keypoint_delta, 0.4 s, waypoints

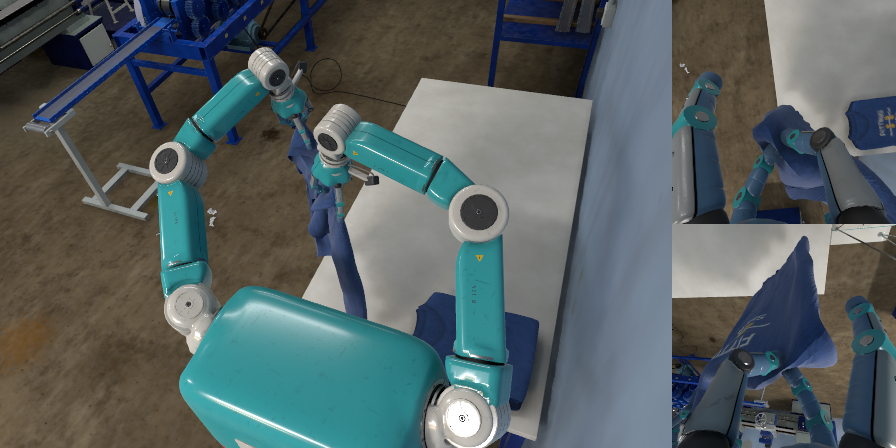R -95 755 795, -18 94 28, -95 -9 -31, 2, tips 0 -8 121, 75 0 122, 0 7 120, -75 0 122. L -171 753 1052, 16 92 36, 95 -25 20, 2, tips 0 5 121, 76 0 122, 0 -10 120, -85 0 118. Base. Camera 1425, -8 74 67, 99 11 0

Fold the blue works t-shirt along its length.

R501500501496499499505500501t500514491i501500500m500482488r500500500 L501500501496501499504498500t500487491i500500500m500519488r500500500 B511495564
